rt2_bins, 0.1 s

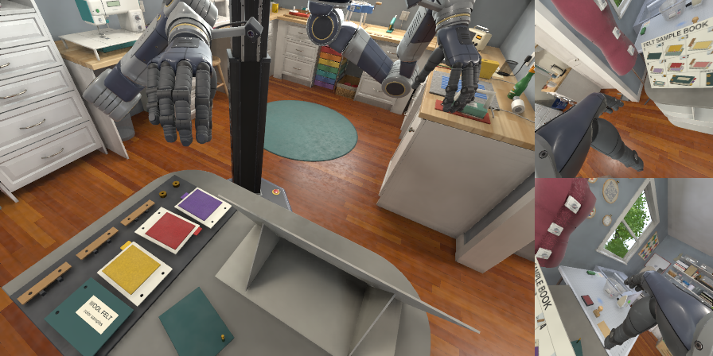R 609 -181 407, 56 -3 -83, 82 -7 56, 96, tips 15 -12 123, 21 106 124, 4 106 125, -13 107 122, -28 104 102. L 451 348 377, 0 0 -100, -100 0 0, 96, tips 15 12 123, 21 -106 124, 4 -106 125, -13 -107 122, -28 -104 102. Base. Camera 901 -167 597, -70 20 -69, 21 97 7

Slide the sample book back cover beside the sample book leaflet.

0 124 119 108 134 139 125 0 128 128 128 128 128 128 128 128 128 128 128 128 128 128 128 128 128 128 128 128 128 0 128 128 128 128 128 128 128 128 128 128 128 128 128 128 128 128 128 128
